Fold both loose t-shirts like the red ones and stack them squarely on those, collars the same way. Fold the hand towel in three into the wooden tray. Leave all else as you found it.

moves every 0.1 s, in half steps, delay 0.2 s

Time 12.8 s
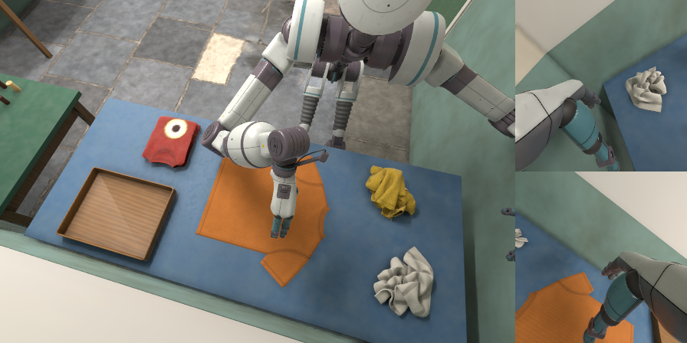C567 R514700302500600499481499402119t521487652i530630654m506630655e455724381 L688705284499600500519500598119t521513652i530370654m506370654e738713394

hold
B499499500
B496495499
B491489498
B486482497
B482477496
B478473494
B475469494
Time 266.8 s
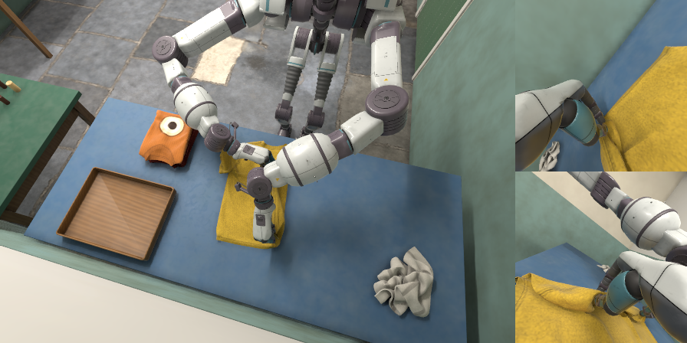C567 R506744357549583474576445466000t523548652i527568654m509556579e401704473 L506749293540591493517500599000t523453651i525432653m509444578e589664369

R496532502498500488500 L494522500497500484500
R496532502496500488500 L496522500497500484500e456510511
R498530502496500490500 L494520500497500484500
R496528502498500490500 L494516500497500484500
R498520500 L496512500
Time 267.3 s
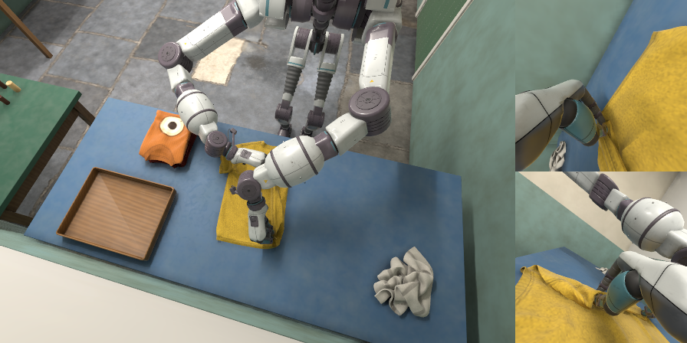C567 R505752357557577473570437467000t523548652i527568654m509556579e404714476 L505754292553585491517500599000t523453651i525432653m509444578e578667371

L498506500
hold
hold
hold
hold
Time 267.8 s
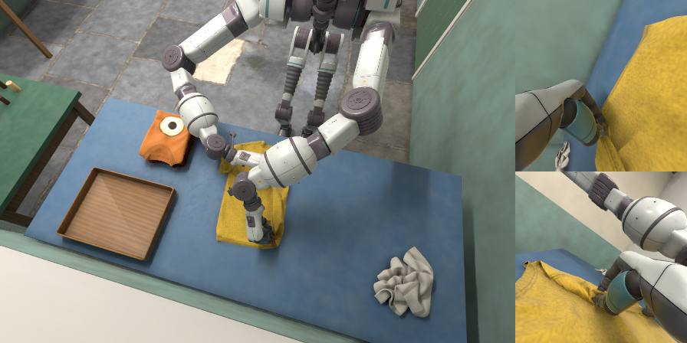C567 R505754357559576473568435467000t523548652i527568654m509556579e405717477 L504755293556582490517500599000t523453651i525432653m509444578e575669372

hold
R500498500
hold
hold
hold
L500500496t501483494i503516494
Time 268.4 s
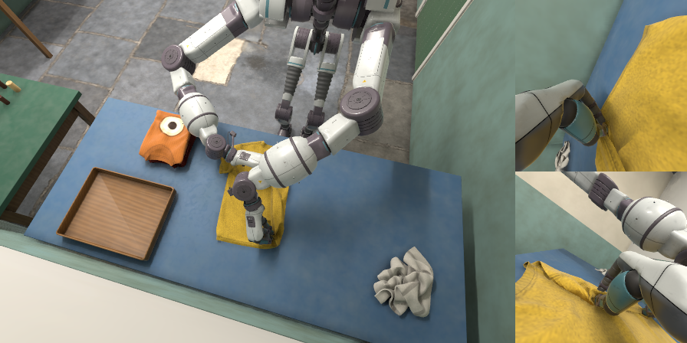C567 R505754357559576473568435467000t523548652i527568654m509556579e405717477 L504755293556582490517500599000t523453651i525432653m509444578e575669372

R500498500t501514495i501485494m500499503 L498500494t500485495i502514495
R498496500t500502499i499497499m500500507 L498500492t500490497i502509497m500500502
Rt499495501i498504501m500497510 L498502492t499499500i500499500m500502508
R498498500t499490501i498509501m500499510 L498500490t498509502i498490502m500503511
R500498500t499493501i498507501m500500507 L498500490t498507502i498492502m500501511
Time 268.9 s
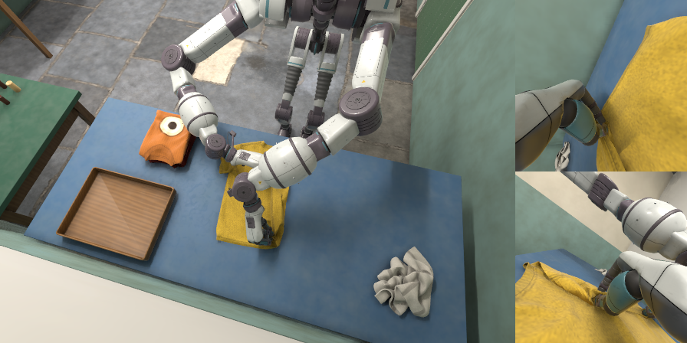C567 R505753357559576473568435467000t522547652i525569654m509555585e405717477 L504755291556582490517500599000t523453652i525432653m509444581e574670372

R498496500t500494501i499507501m500501505 L498500490t498511502i498490502
Rt500499500i500501500 L498500492t499506501i500498500m500500503
R498496502t500496500i499504500 L498500492t500508500i500496500m500500502
Rt500493500i499506500 L498498492t500510500i499494500
Ri499506500 Lt500512499i499492500
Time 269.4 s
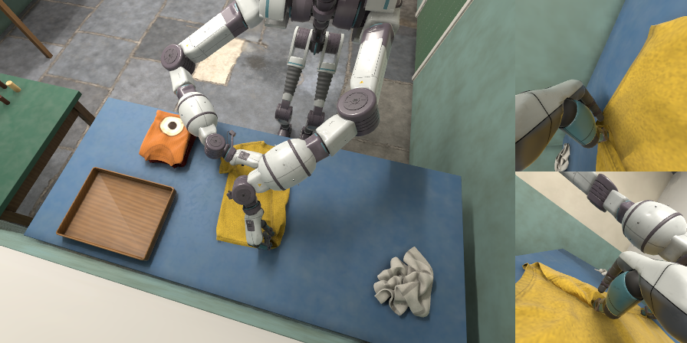C567 R505753357559576473568435467006t521539653i524577655m509554593e404717477 L504755289556582490517500599009t521464654i524422655m509446592e573671373

Rt500496500 L498500498t500510499
Lt501501500
Lt501496500
hold
hold
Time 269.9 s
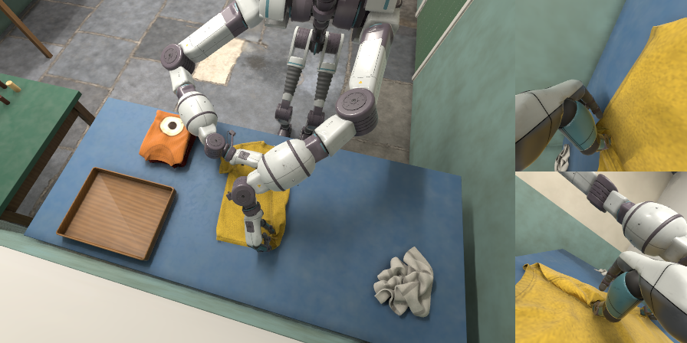C567 R505753357559576473568435467015t521533653i523583655m509554593e404717477 L503755288556582490517500599022t521473653i523415655m509446593e572671373

L502498500
R502500500
L502498500
hold
hold
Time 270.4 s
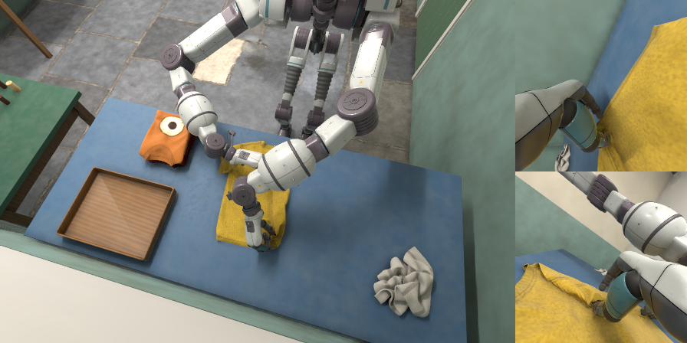C567 R505753357559576473568435467015t521533653i523583655m509554593e404717477 L504755288556582490517500599020t522470653i523415655m509446593e573671373

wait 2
R486480502500500506500t500499500i500501500e486470502 L496486500500500504500
R472462505502500512500e474442503 L492472502502500510500
R462448507503500518500t500498500i500502500e472432505 L490460502503500516500
R464452509505502518500e476436505 L490460504503500518500
R464456507506506514500e475440515 L492460502503500518500
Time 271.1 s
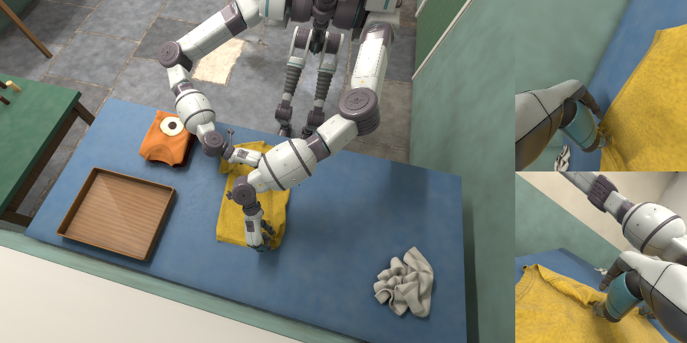C567 R501748358555579473572439467016t521532653i523584655m509554593e401708478 L502752288553585490517500599019t522470653i523415655m509446593e576668372

R464462507510512510500 L494460502503500518500
R462466505512518508500 L504460502503504518500
R462464503512520508500 L510458508503506518500e564464490
R462466501512522508500 L522454513503508518500
R462466501514522508500 L527452519503510520500
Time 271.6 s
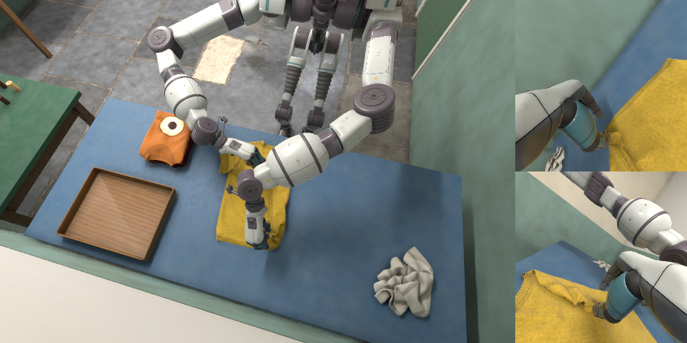C567 R491738359544586475574450455018t521531653i523585655m509554593e395694482 L501742289539592492519501598019t522470653i523415655m509446593e587661369

R460468497514522508500 L535454525503510520500
R460472495514524508500 L539456531503510520500
R462474493514524508500e492450510 L541460535503510520500e602476503
R464476491514524508500e494452506 L541464537505510520500e600478505
R464480489514524508500e498458498 L541472541505510520500
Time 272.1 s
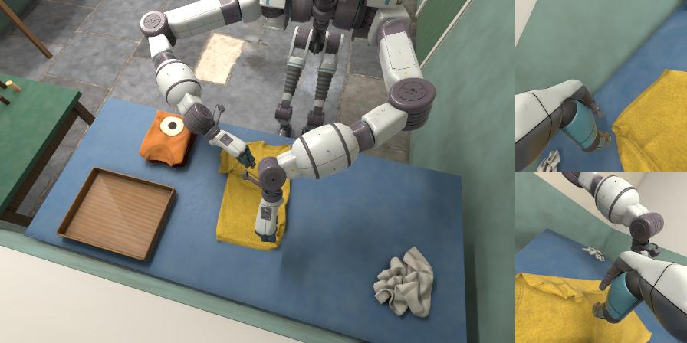C567 R481731359533592477566461436018t521531653i523585655m509554593e392681486 L508730295522597490527503596019t522470653i523415655m509446593e611653368

R464488487514524508500 L537478541505510520500
R466494485514526506500 L531486543505512516500
R467498481514526500500 L525494545506514514500
R467500475512524496500 L522498549506516512500
R465500467510524492500 L520496551506516510500e564504512
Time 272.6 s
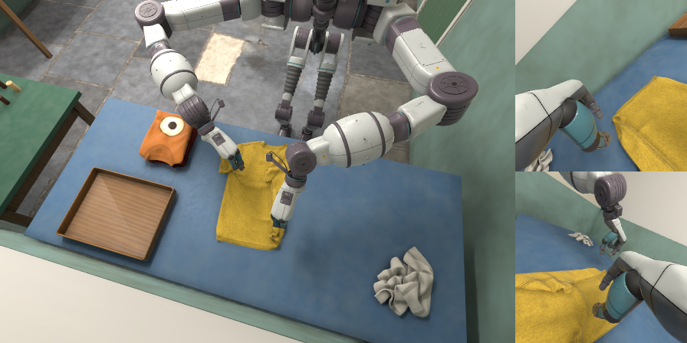C567 R472727356523596483552473419018t521531653i523585655m509554593e392674486 L516724306505600492536506593019t522470653i523415655m509446593e633652370

R467502461510526490500 L522496555508516508500e560500514
R467504455510526490500 L522498559508516508500e558502516
R468506451510524492500 L522500559506516510500e561508518
R468506447510524492500 L520500559506516510500e557510518
R468506445510524492500 L520498559506514510500e555508520
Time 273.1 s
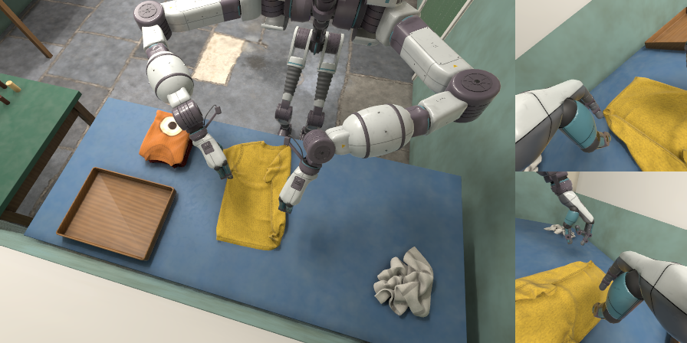C567 R463727347528595487531479407018t521531653i523585655m509554593e393673480 L521723320496600496548506587019t522470653i523415655m509446593e649653374

R470504445510522492500 L518498559506514510500
R470502447508522492500 L518498557506514508500
R472504449508522492500e513496462 L518500555506514508500
R474504451508520494500e513492464 L518498551506514508500
R475504455506520494500e513494466 L516500549506514508500
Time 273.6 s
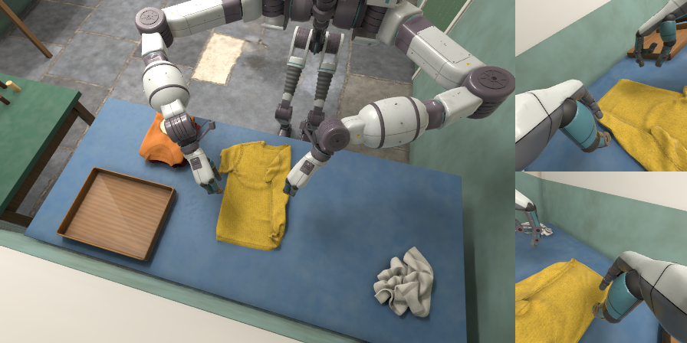C567 R455729333533594491510486401018t521531653i523585655m509554593e396673471 L525722335487599500558508581019t522470653i523415655m509446593e662656379

R475504459506518494500 L517498545504512506500
R477504465506516494500 L515500541504510506500
R485502479504510496500 L507500526e520498511
R494502492
hold
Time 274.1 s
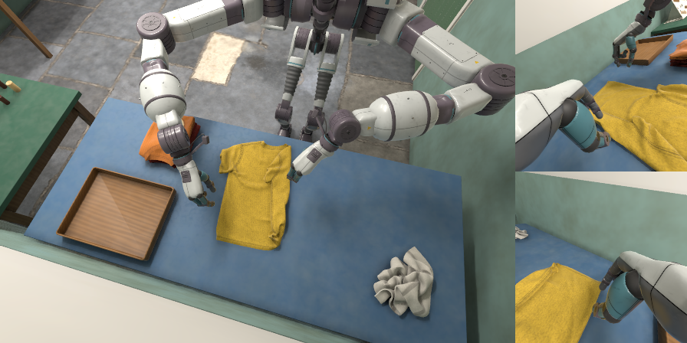C567 R449730323537592492495493400018t521531653i523585655m509554593e399672464 L529722347481598504566509575019t522470653i523415655m509446593e670658383

L500502500
hold
hold
R502504494 L482502509502498500500
R502512488500502500500 L459506519502494500500
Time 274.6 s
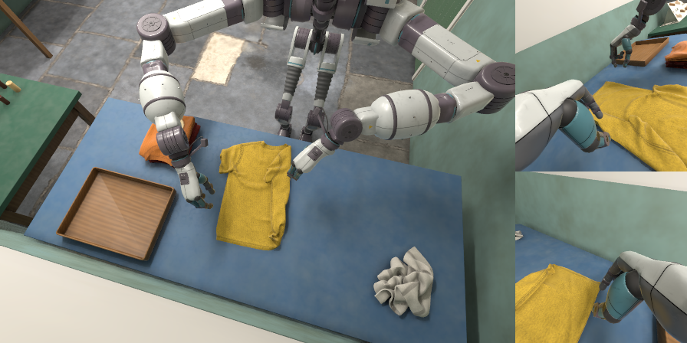C567 R449730322537592491494493400018t521531653i523585655m509554593e399672464 L529722347481598505566509575019t522470653i523415655m509446593e670657383

R503518484 L443510526502490500500
R501520482502500498500 L439510528502488500500e443504470
R503516480502500498500e511506480 L439506530500488500500e439500470
R503518482 L437508534500488500500e435500472
R503508478500502500500 L431502534500488502500e427502472
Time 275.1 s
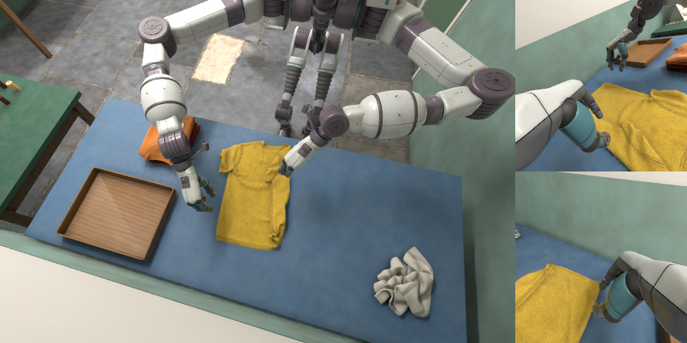C567 R450733319538592492493494400018t521531653i523585655m509554593e401675459 L518724352481598505561507579019t522470653i523415655m509446593e658659377

R503526482 L431516538502486500500e419512471
R503524478502502498500 L429512534502486500500e419512473
R501516476t501501500i500499500 L427506534502486502500e417504477
R503528480502500498500 L429516538502486500500e409508479
R503516476t500501500 L427508534500486500500e407504483
